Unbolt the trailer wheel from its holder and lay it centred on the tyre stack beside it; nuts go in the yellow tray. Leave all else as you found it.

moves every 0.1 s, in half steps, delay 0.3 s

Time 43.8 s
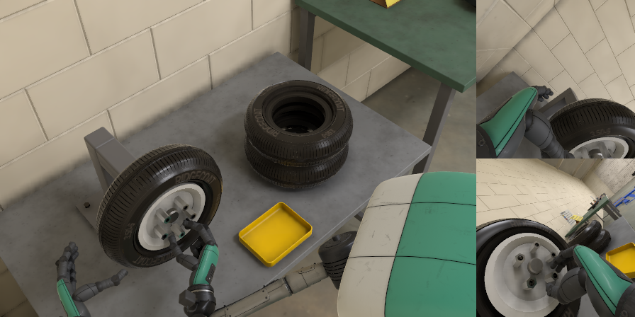C549 R458749417434499575575488565030t515524624i524569625m506569625r490540566l479539559e546732387 L418736395549500587587500451096t515521618i521385619m504385620r487384617l472387596e482741288

R502498502417502593500t500504500i500495500m500495500
R500498500419500593500e564536496
R500500500419500595500t500504500i500495500m500495500
R500498500419500595500t500504500i500495500m500495500e580536485
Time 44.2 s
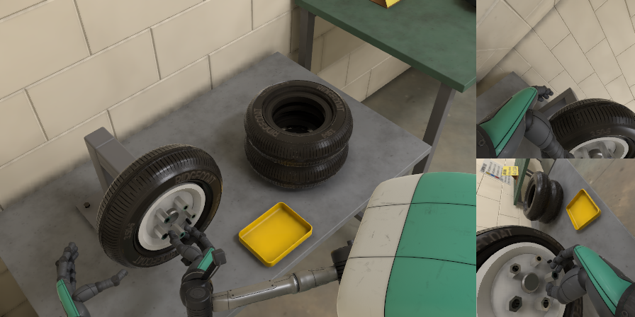C549 R458749417435500576554570547030t515524624i524569625m506569625r490540566l479539560e553738386 L418736394549500587587500451096t515521618i521385619m504385620r487384617l472387596e482741288

R502498500436498574500i500495500m500495500
R502498500467498539500t500499500i500494500m500494500
Ri500494500m500494500
Ri500494500m500500499
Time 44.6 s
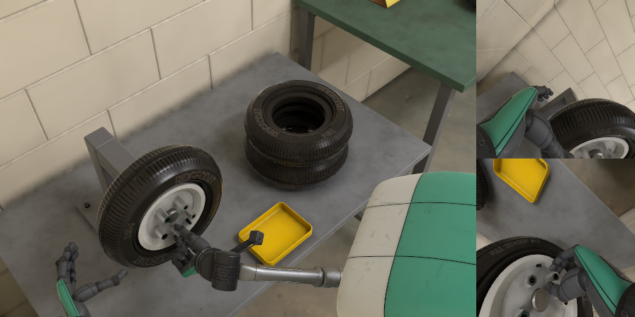C549 R458749417435500576493600494019t515529624i524563626m506563626r490540566l479539560e567745383 L418736395549500587587500451096t515521618i521385619m504385620r487384617l472387596e482741288

Rt501500500i500497500m500497499
Rt501505499i499498499m500496498
Rt501510498i499496498m499493498r500500497l500500498
Rt501514496i498493497m499491496l500500497
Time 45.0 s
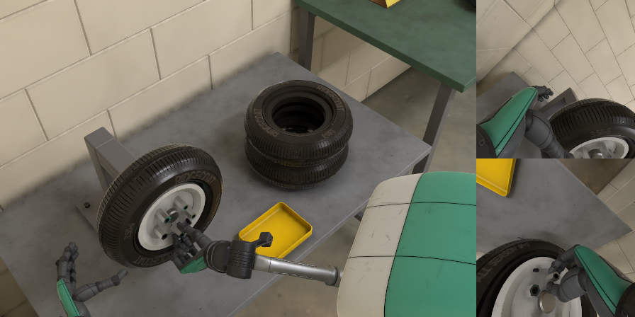C549 R458749417435500576477595479015t515528624i524557626m507559626r490540566l479539560e571747382 L418736395549500587587499451096t515521618i521385619m504385620r487384617l472387596e482741288

Rt501510498i499494498m499492497r500500497l501500497
R500498498517500481500r500500497l501501497
R500500498548500444500r500500497e453480518
R500500498571500418500t500510497i498494498r500500497l500500498
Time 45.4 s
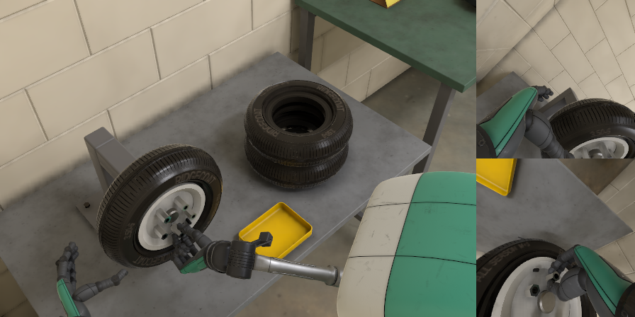C549 R458749417435500576477595480010t516532624i524556625m506558626r490540564l479539558e571747382 L418736395549500587587500451096t515521618i521385619m504385620r487384617l472387596e482741288

R500500498581500407500t498512496i498494497r500500497l500500498e423462519
R500498498583500405500m500494497l500500498
R500498498583500403500r500501498l500501498e432460506
R500500498583502403500
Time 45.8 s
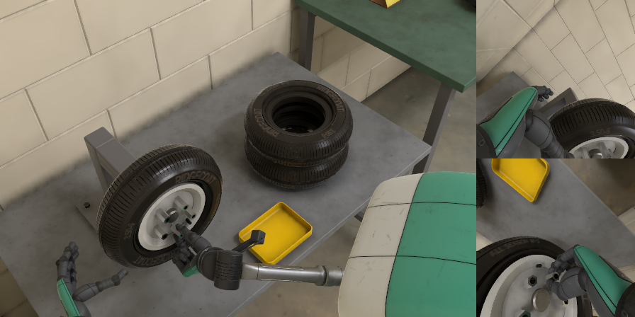C549 R458749417434500575508599508009t517532624i524556626m506557626r490540560l479540555e564744385 L419736395549500587587500451096t515521618i521385619m504385620r487384617l472387596e482741288

R500500496583502405500e450464500
R500500496583500405500t497511497r499501499l500501499
R500500498583500403500e470474509
R500502498583500405500e490490504
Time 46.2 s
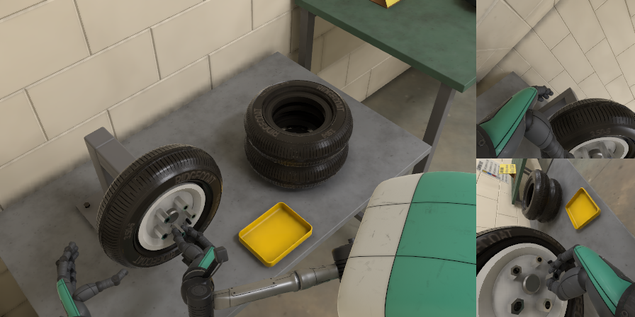C549 R458749417434500575563555555009t517532624i523556625m506557626r491541558l479540552e551736387 L418736395549500587587500451096t515521618i521385619m504385620r487384617l472387596e482741288

R500500500583500405500i499494498m500492496r500501499e514508508
R502502500583500405500
R502502500585500405500e544510547
R500500500585500407500
